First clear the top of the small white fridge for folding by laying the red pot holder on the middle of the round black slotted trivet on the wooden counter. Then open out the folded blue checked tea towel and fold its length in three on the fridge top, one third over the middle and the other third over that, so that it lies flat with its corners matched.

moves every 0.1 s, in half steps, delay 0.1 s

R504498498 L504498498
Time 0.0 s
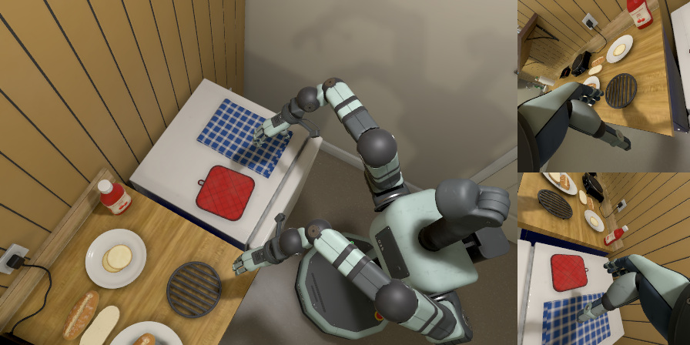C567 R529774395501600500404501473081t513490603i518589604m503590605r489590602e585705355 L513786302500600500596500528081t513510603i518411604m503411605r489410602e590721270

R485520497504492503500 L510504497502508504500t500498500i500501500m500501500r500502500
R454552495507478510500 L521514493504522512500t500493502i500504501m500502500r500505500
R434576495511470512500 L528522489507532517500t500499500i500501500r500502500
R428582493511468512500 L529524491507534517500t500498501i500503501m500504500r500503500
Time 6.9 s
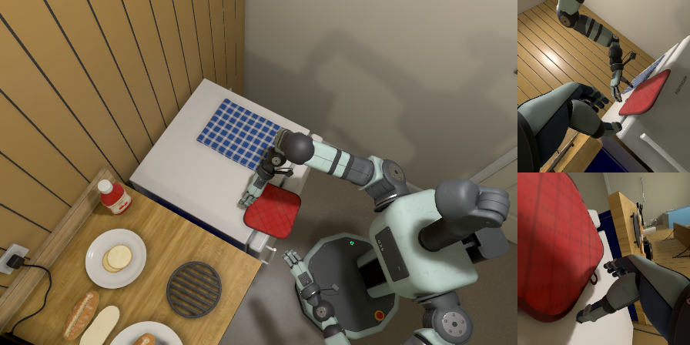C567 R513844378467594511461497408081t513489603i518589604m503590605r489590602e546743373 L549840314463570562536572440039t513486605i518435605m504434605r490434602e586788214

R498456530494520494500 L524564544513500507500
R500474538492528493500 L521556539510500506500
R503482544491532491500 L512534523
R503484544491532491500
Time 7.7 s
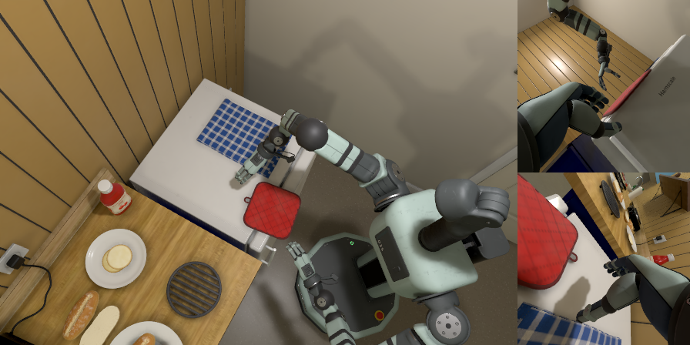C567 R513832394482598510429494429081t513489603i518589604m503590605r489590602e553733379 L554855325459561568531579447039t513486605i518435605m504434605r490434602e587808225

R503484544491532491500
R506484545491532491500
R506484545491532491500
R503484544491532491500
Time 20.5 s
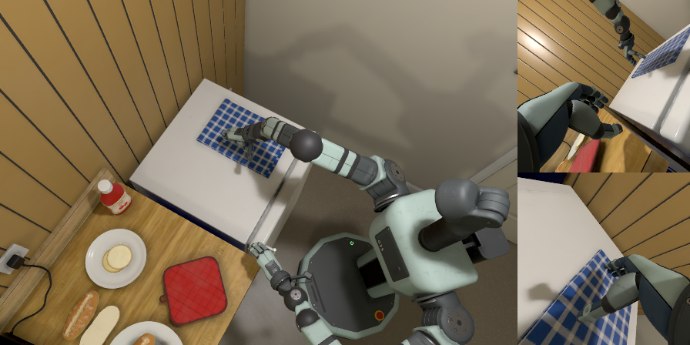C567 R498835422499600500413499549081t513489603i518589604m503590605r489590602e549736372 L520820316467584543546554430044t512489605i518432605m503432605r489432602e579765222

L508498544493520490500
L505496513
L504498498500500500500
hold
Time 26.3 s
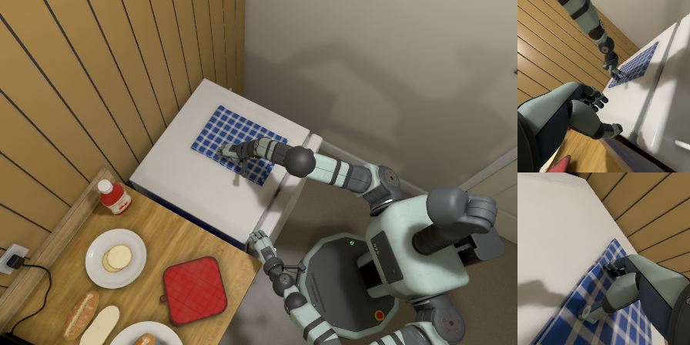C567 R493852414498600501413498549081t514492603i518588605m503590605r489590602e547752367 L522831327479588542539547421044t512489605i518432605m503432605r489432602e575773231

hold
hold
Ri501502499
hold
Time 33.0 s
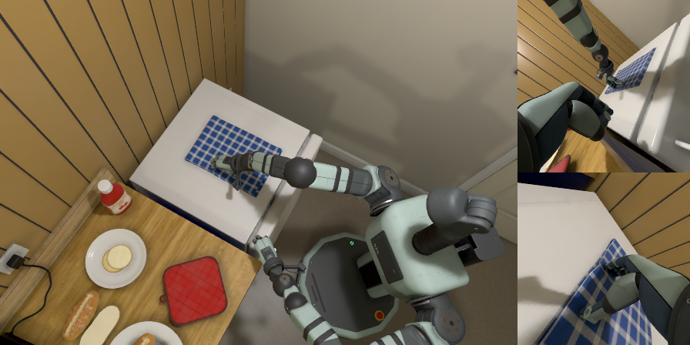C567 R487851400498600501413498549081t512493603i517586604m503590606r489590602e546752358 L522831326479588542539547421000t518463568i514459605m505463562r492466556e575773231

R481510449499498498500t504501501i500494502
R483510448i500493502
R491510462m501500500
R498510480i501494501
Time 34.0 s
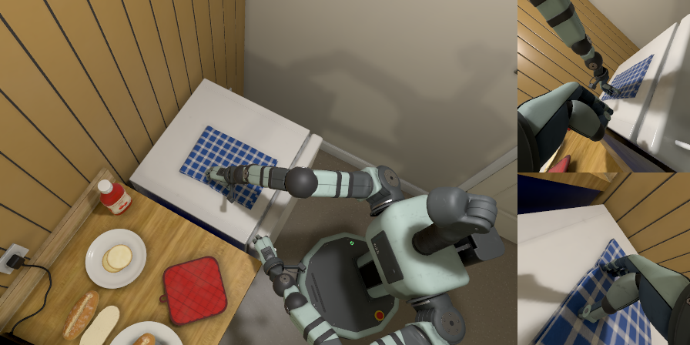C567 R482851390498600501412497548080t514493603i517582606m504588605r489590602e547753352 L522831326479588542539547421000t518463568i514459605m505463562r492466556e575773231

R506498494
R515468490e513476486
R527448490499492498500t502501500e525458487
R537454493500472500500t499498500i500504500m500499500
R547474499500452500500t497496500i500511498
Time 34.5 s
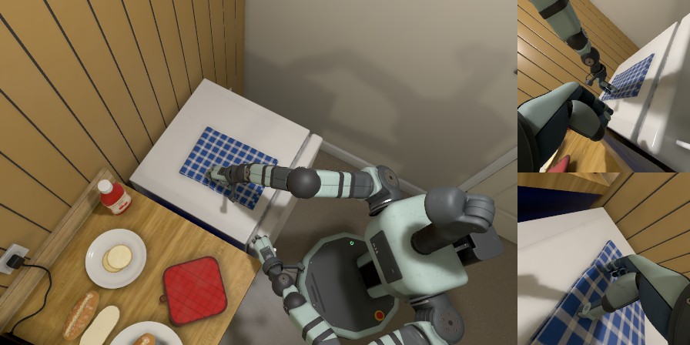C567 R484846389499600501411499546077t516494604i518577607m504591605r489590602e550748350 L521831327480588542539547421000t518463568i514459605m505463562r492466556e575773231

R549492503500444500500i500511498
R548500504500442500500i500507498 L499504510
R548502501500442500500 L496512534
R548500501500442500500 L496518555
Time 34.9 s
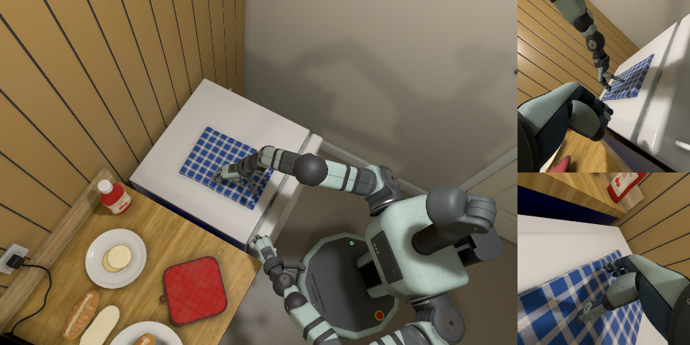C567 R495843389499600501400499509081t513490603i518588605m504590605r489590602e552742358 L522831327479588542539547421000t518463568i514459605m505463562r492466556e575774232

R551500502500442500500 L496520564
R552500504500442500500 L493520563
R549500503500440500500 L494520560
R548500501500440500500 L494520560
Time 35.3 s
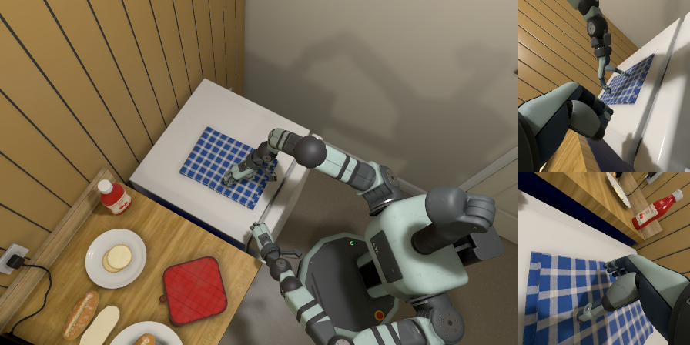C567 R505844389499600500406499467081t513490603i518589604m504590605r489590602e553742371 L519836340480589542539547420000t518463568i514459605m505463562r492466556e571777243

R550500500500440500500 L495520562
R551502502500442500500 L495520562e493534563
R551502502502442499500 L495520562
R543502499502450499500 L494520560
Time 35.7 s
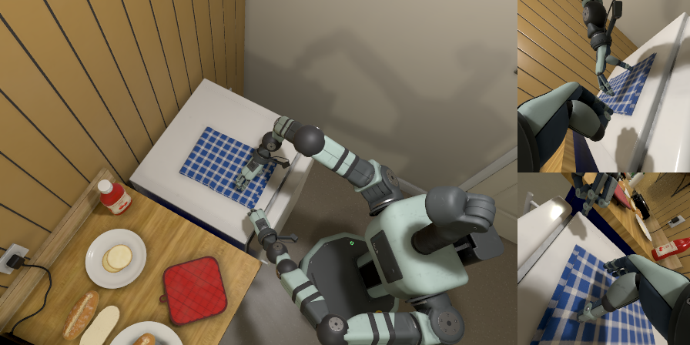C567 R515844390499600500429499429081t513490603i518589604m504590605r489590602e553745380 L517840354480589542539546420000t518463568i514459605m505463562r492466556e568783257

R524500498500472500500 L496522559
L496524552
L498528535
L501526515
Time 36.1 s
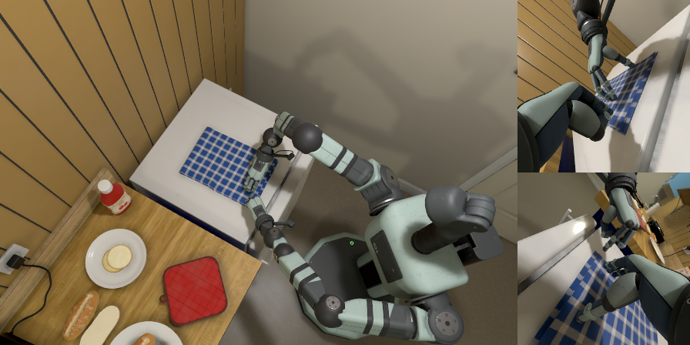C567 R521845390499600500447499415081t513490603i518589604m504590605r489590602e552747383 L516846367480589542539547420000t518463568i514459605m505463562r492466556e569789270

L501514502
hold
hold
hold
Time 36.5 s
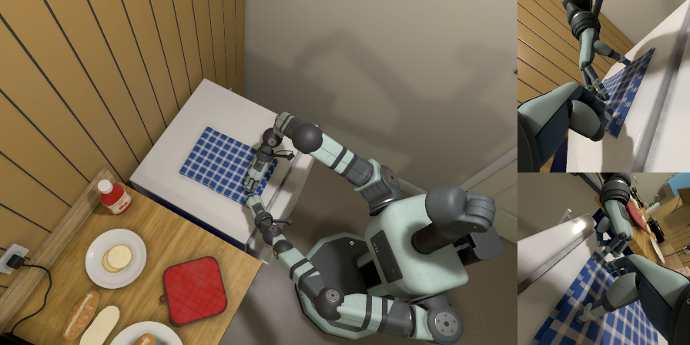C567 R521845390499600500447500415081t513490603i518589604m504590605r489590602e552747383 L515849369479588542539547421000t518463568i514459605m505463562r492466556e570792274

R504516500 L512506493
R505530497 L520514487
R505530497 L516518487
R504518498 L506514494
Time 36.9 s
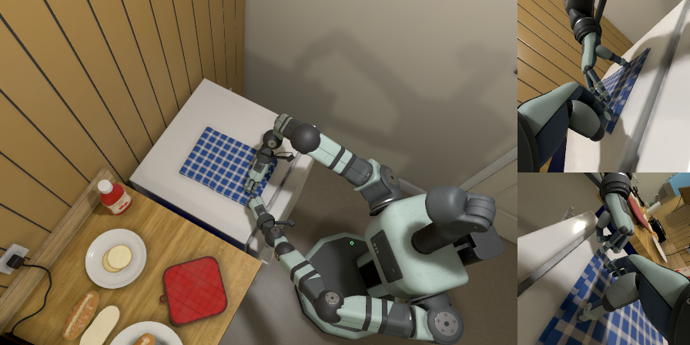C567 R521849390500600500447500415081t513490603i518589604m504590605r489590602e551749383 L518852368479588542539547420000t518463568i514459605m505463562r492466556e570793272

R504514498 L504514498
R504512498 L504514500
hold
Ri500501500 L504508498
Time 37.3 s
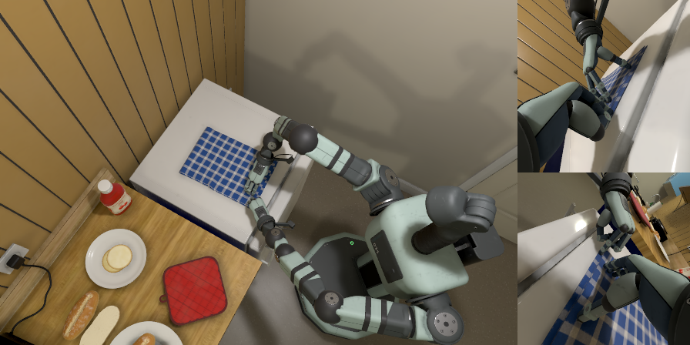C567 R521852390499600500447499415081t512489603i518589604m504590605r489590602e550752384 L518854367479588542539547421000t518463568i514459605m505463562r492466556e570795272

Rt501500500 Li500501500
hold
Rt501503501i500498501m499497500r500497500 Li500502499
R504504503
R505504504t501506502m500498500r500499500
R508502507i500496500m500496500r500497500
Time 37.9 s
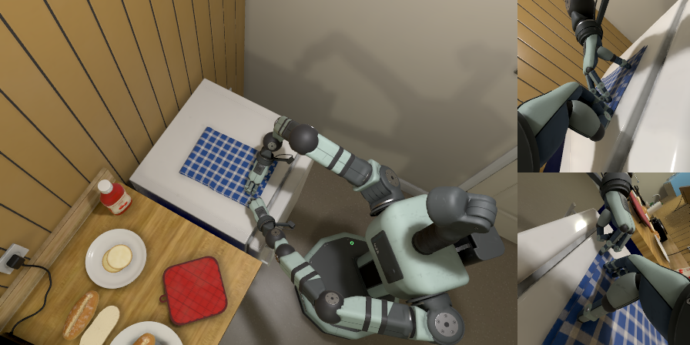C567 R521852390499600500447499415081t512490603i518588605m503588605r490588602e550752384 L518854367479588542538547421000t518463568i514459605m505463562r492466556e570795272

R508504507t500509502i500496501m500498500r500495500 Li501503499
R507504508t501519503i500491503m500495501
R507504508t501531501i499485503m500492501r500496500 Li501504499
R506504506t501532500i499483503m500491501
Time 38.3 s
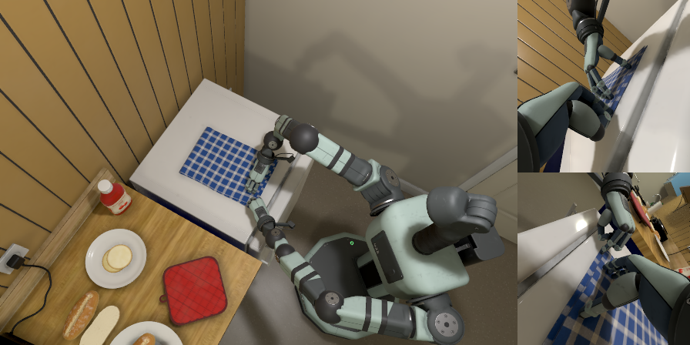C567 R522852391499600500447500415077t512496605i518585605m503586605r490583602e550752385 L518854367479588542538547421000t518463568i515458605m505463562r492466556e570795272

R507506505t501527498
R506508506t502518496i500490500m500496499r500497500 Li500504498
R506508506t502518493i500486498m500486498r500496500
R507508508t501506497i500489499m500489499r500496500
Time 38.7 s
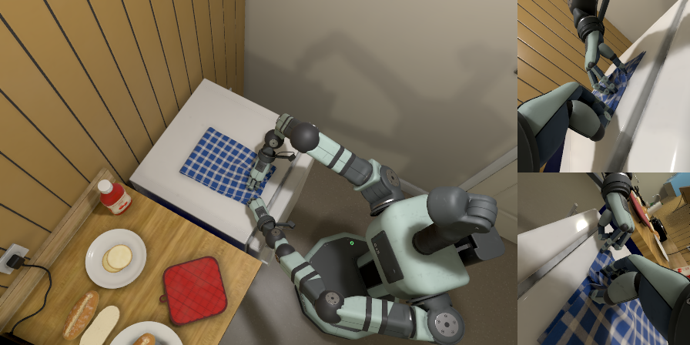C567 R523851392499600500447499415037t512525605i517573608m503577606r490581602e551752386 L518854367479588543538548421000t518463568i515459605m505463562r492466556e570795272

R509506509t500490501i500493498m500493500r500493500 Li501505498
R510506510t499477503i501499498m500501500r500492500
R507506510t499482502i501497498m500499500r500490500
R507506510t499485501i501496499
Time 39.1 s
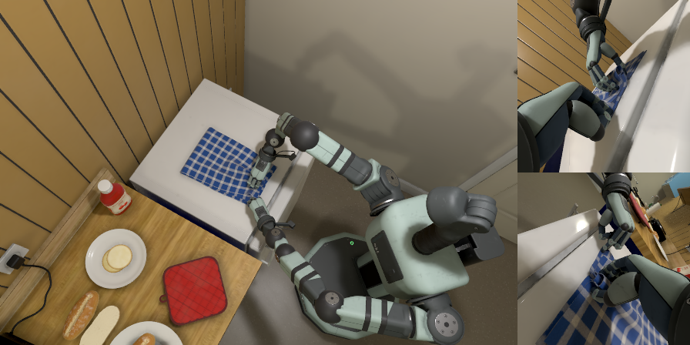C567 R523852393499600499447498415032t513524603i517569606m503568605r490573602e551752387 L518854368479588543538548421000t518463568i514459605m505463562r492466556e570795272

R507506510t500494501i500498500m500498500r500499500 Li501506498
R509506509t500498501i500496500m500495500r500499500 Li501506497
R509506509t500503500i500498500m500499500r500496500 Li501507497
R507506510t501513498i500491499m500496499r500493500 Li501508497
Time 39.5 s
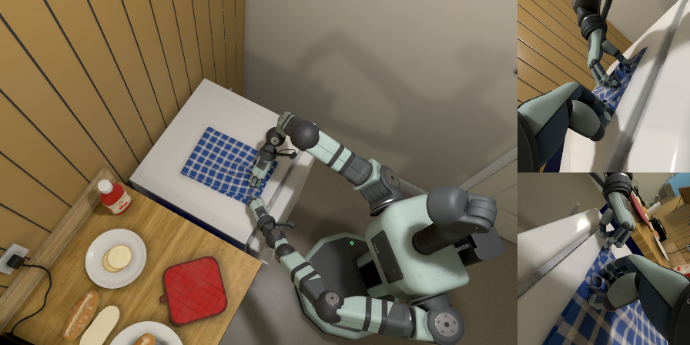C567 R524852394499600500447499415038t512516604i518567605m503567605r490568602e551752388 L518854368479588543538548421000t518463568i514459605m505463562r492466556e570795272

R507506510t502523494i499485498m500493499 Li501508497
R508504507t503524492i499483497m500492498r500496500 Li502509496
R507504505t502520493i499484497m500492499r500495500 Li502509496
R507504508t502513495i500486497m500493499r500494500 Li502509496
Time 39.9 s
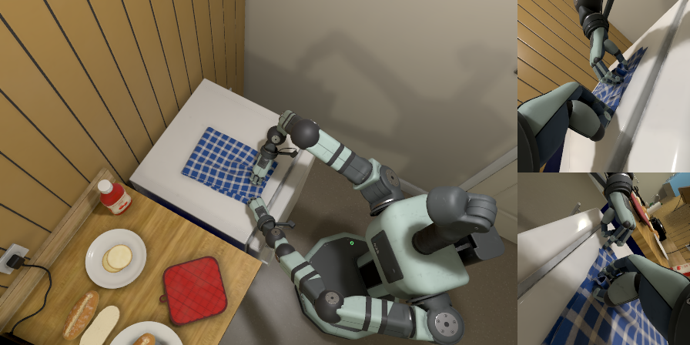C567 R525852396499600499447499415013t513534600i517559604m503560604r490562602e552753389 L518854368479588543538548421000t518463568i515461604m505463562r492466556e570795272

R507502508i500489497m500494499r500494500
R508502507t501508497i500489497m500494499r500494500e507498512 Li500509495
R508502507t501509496i500488496m500494499r500495500e509496516
R507504508e507500512 Li499508496
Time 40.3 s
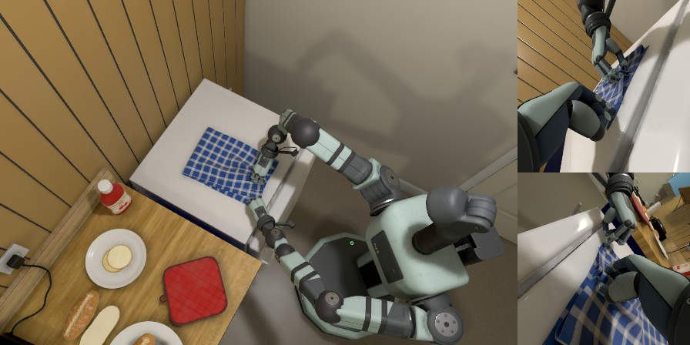C567 R526852397499600499447499415000t515541598i517554604m503554603r490555602e552752390 L518853368479588543538548421000t518463568i518464603m505463562r492466556e570795272

R507504508t501509496i500487496m500495499r500497500 Li502508496
R507504508t501510496r500497500
R507504508m500494498
Ri499486496
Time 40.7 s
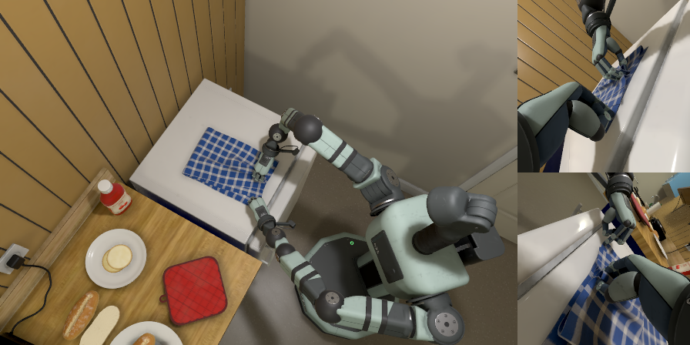C567 R526852398499600499447499415000t515542599i518554604m503553604r490552603e554752392 L518853368479588543538548421000t518463568i515465602m505463562r492466556e570795272

Rt501510495i499485495r500498499
R505506504m501494498 Li502507497
Rt501511495i500484495r500498499
Rm501494498
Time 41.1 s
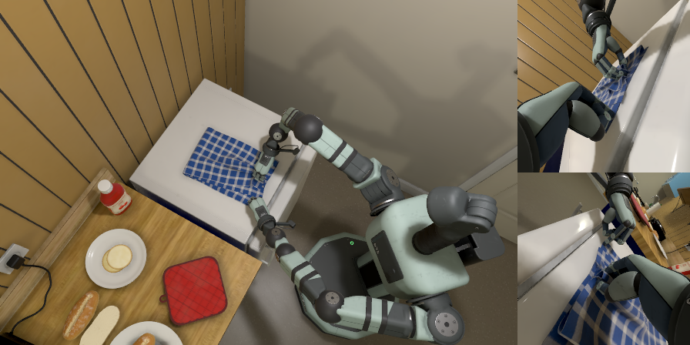C567 R527851398499600499447499415000t515542599i517554605m503552604r490550602e554752392 L518853368479588543538548421000t518463568i515466602m505463562r492466556e570795272

Li502507496
Rm500493497r500498500 Li502506496
Ri499483494
R505498504t500512494 Li500503498
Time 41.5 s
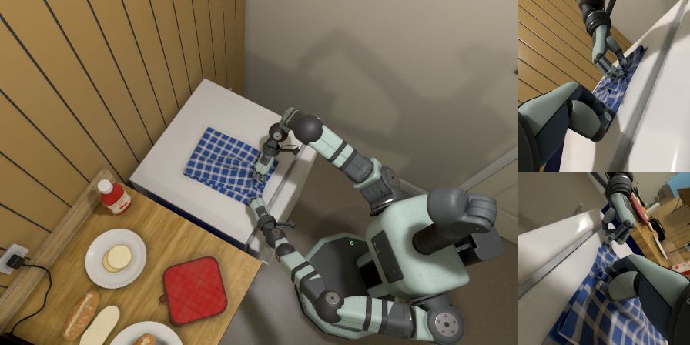C567 R527851398499600499447499415000t515542599i518554605m503552604r489550602e554752392 L518853368479588543538548421000t518464568i515465602m505463562r492466556e570795272

R505476504 Li501504498
R504454498
R506440490r500498500e527448490 Li501505498
R510440481502504499500m501493498e531444486
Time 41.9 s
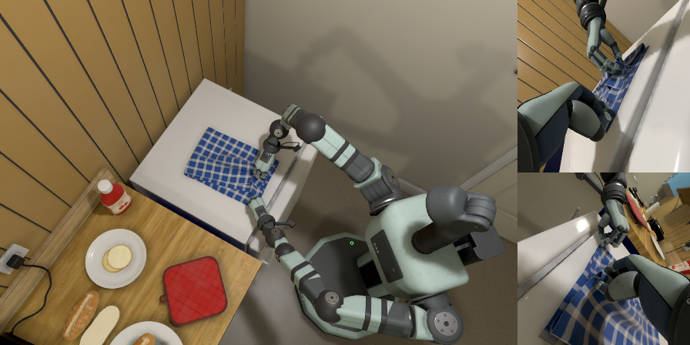C567 R527845399500600500447499415000t515542600i518553605m503552604r489549602e555748391 L518853368479588543538548421000t518463568i516465602m505463562r492466556e570795272

R515444469500514500500 Li500504498
R518448458500522500500 L496500484i501504498
R521448450500526500500t500514493m500493497 L479478457
R525450445502526499500i498483494 L473458442503500496500i499502499e490480453
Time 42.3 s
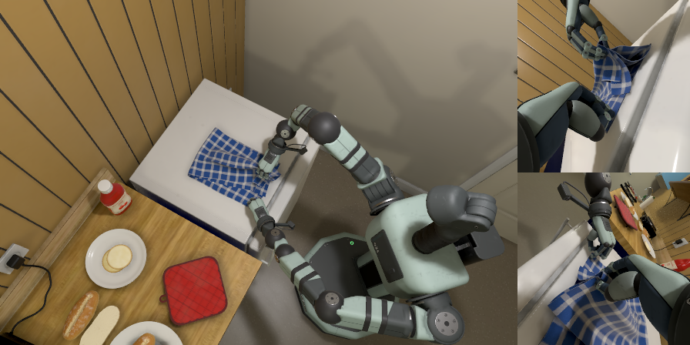C567 R530834392499600500438500422000t515541600i518553605m504551605r489548603e562735384 L517853366479588542539547420000t518463568i517467601m505463562r492466556e570794271

R526450443500526500500 L486454449508496486500i498499501
R527450445499524498500r500499499e527464419 L502464465514492476500i498494503
R528450446499524498500i500482493m500492497r500498499e530468413 L511472478516490471500i499494503
R524458455500522500500t502515492e532474426 L513476482515490469500i499497501
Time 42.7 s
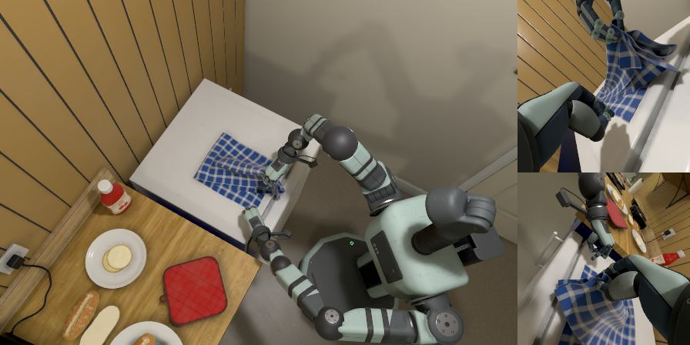C567 R535823380500600500424500435000t514541600i516553606m503551605r489547602e569725368 L514845356488587548548547426000t518464568i515464603m505463562r492466556e569790261

R513478474e518486463 L512478480515490469500i500498501
Rr500499500 L512480480518490470500
R500500500i500482493 L511482483518490470500
R500500500500500500500 L511480483516492471500i500498501
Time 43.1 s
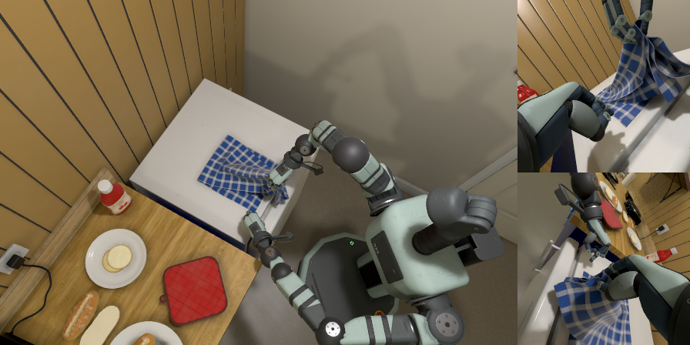C567 R537819376500600500419500441000t514541600i517553606m503550605r489546602e574721358 L517840353503581558563543436000t518463568i515461604m505463562r492466556e569791254

R504498498 L512478480516490471500
L514478476515490469500
L515478478517490468500
L515480481518490470500
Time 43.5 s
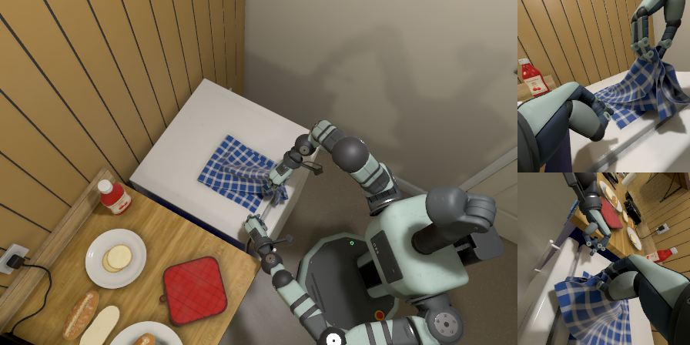C567 R537819376500600500419500441000t515541601i517553606m503550605r489546602e574721358 L520836349516572568577534446000t518463568i515460605m505463562r492466556e570793247

L513482482516490471500
L512480480516492471500
L514480479516492471500
L515480481516490471500
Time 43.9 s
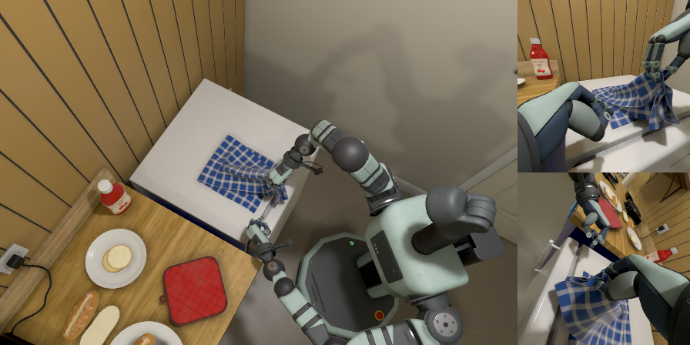C567 R537819376500600500419500441000t515541601i517553606m503550605r489546602e574721358 L523831346525558578587522455000t518463568i515460605m505463562r492466556e572795241

L515480481516490471500e510520476
L515480481518490470500e513524474
L515480481518490470500e513522474
L514484483513492474500e510516481
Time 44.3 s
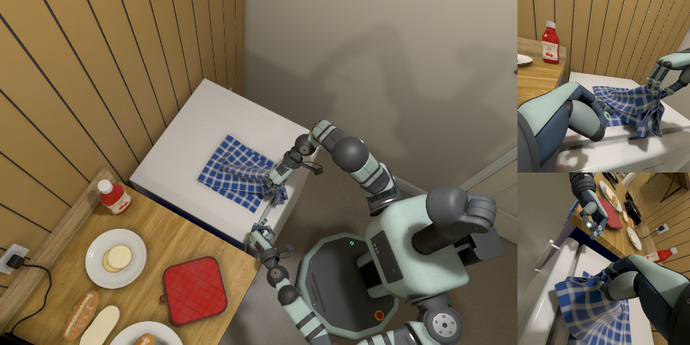C567 R537819376500600500419500441000t515541601i517553606m503550605r489546602e574721358 L525827342530541586593507464000t518463568i515460605m505463562r492466556e574799235

L508492489506496485500
hold
L502498499
hold
hold
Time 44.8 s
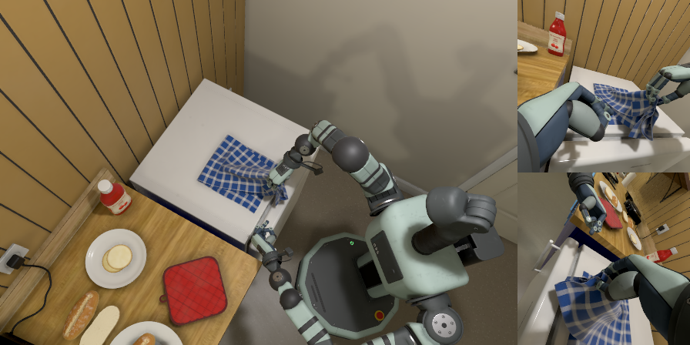C567 R537819376500600500419500441000t515541601i517553606m503550605r489546602e574721358 L526825341531534589594500467000t518463568i515460605m505463562r492466556e576801232

hold
Lt500499502i499497501m500500501
Lt499501515i498485504m499499510r500501504
Lt497516532i500470504m499492527r499499521
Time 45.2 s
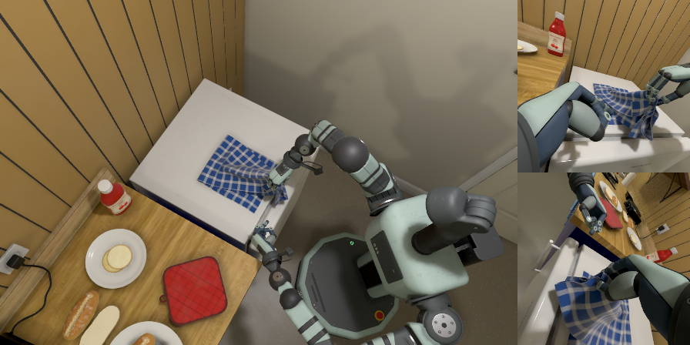C567 R537819376500600500419500441000t515541601i517553606m503550605r489546602e574721358 L526825341531535589594500467000t518463568i515460605m505463562r492466556e576800232

Lt496536535i501462501m498468540r498477542
Lt496545522i503465498m499450533r498454542
Lt498534507i503479497m499454517r499446526
Lt499518498i503487497r500467507
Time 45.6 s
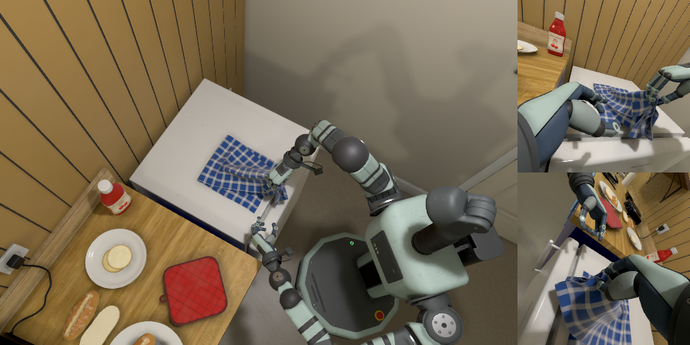C567 R537819376500600500419500441000t515541601i517553606m503550605r489546602e574721358 L526825341531535589594500467048t514492606i515424608m504438603r490450596e576800232

Lt499507498r500484499
Lr500493499
Li500498499
L504502503t500499501i500501501m500502500r500499499
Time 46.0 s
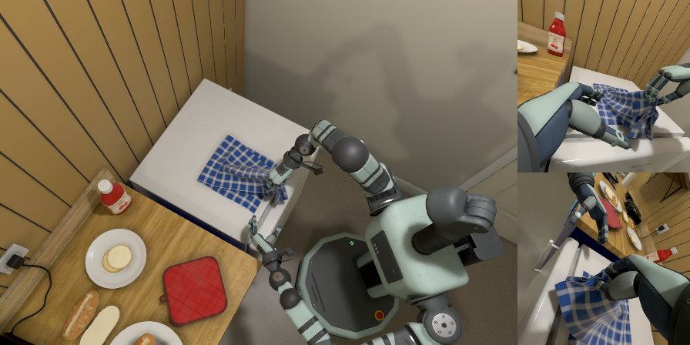C567 R537819376500600500419500441000t515541601i517553606m503550605r489546602e574721358 L526825341531535589594500467081t513509604i518412605m503411606r490413603e576800232

L507506508503502501500
L507510512t500495501i500503500m500503500r500502500
L508512514500502500500t500497501m500500499r500503500
L508512514500504500500t500494502i500505501m500503500r500506500
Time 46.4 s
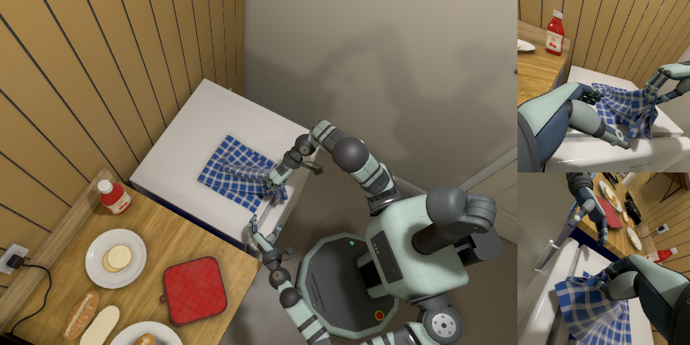C567 R537819376500600500419500441000t515541601i517553606m503550605r489546602e574721358 L527826342532534589594500466081t512508604i518414605m503413606r490413602e575802234

L507512512t500498500i500502500m500501500r500501500
L507512512502502499500t500496500i500504500m500504500r500502500
L508512514502502499500i500504500m500505500r500504500
L508512514500504500500t500497500i500504500m500505500
